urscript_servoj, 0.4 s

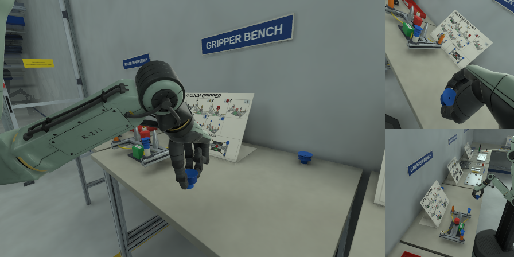R joints 66 -26 138 32 -92 -54, 281 -162 951, 0 0 -100, 100 -8 0, 36, tips 19 28 148, 31 83 150, 8 83 150, -13 51 68. Torso joints 756. Base. Camera -126 -319 1193, 92 31 -26, 30 -95 -7
servoj([1.1454, -0.4483, 2.4042, 0.5527, -1.5986, -0.9458])
rq_move(176)
set_thumb([0.019, 0.028, 0.148])
set_index([0.031, 0.083, 0.150])
set_middle([0.008, 0.083, 0.150])
set_ring([-0.013, 0.051, 0.068])
set_torso([0.756])
set_base([0.000, 0.000, 0.0000])

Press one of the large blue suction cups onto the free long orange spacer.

servoj([0.8564, -0.2975, 2.4123, 0.4409, -1.6204, -0.6510])
rq_move(208)
set_thumb([0.021, 0.051, 0.142])
set_index([0.030, 0.070, 0.147])
set_middle([0.008, 0.071, 0.146])
set_ring([-0.013, 0.051, 0.067])
set_base([0.000, 0.000, 0.0003])
